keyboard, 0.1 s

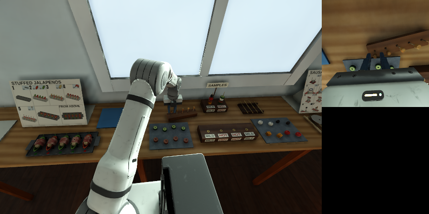R 72 676 643, 0 100 0, 100 0 7, 26. Base. Head -96 45. Camera 1573, 0 71 71, 100 0 0

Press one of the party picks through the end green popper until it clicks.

> f2
